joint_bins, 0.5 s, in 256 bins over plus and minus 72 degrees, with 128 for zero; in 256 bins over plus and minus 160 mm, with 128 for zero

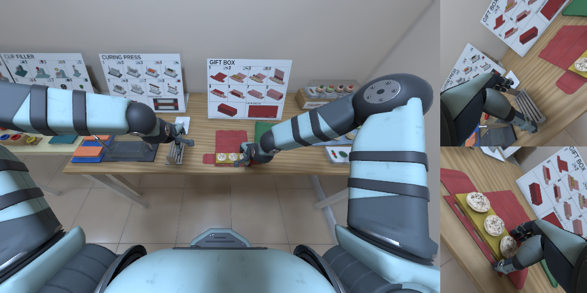R joints 122 16 34 120 31 29 -10, 481 -110 26, 0 0 -100, 99 17 0, 67, tips 13 0 105, 18 79 105, 3 79 105, -11 78 102. L joints 138 31 48 128 54 13 -2, 472 152 151, 0 0 -100, -100 1 0, 81, tips 13 10 103, 18 -89 104, 3 -90 105, -11 -90 102. Torso joints 683. Base. Head 0 54. Camera 127 0 606, 58 0 -81, 0 -100 0

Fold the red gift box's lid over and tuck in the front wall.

141 129 132 130 133 115 131 210 128 128 128 128 128 128 128 128 128 128 128 128 128 128 128 128 128 128 128 255 128 128 128 128 128 128 128 128 128 128 128 128 128 128 128 128 128 128
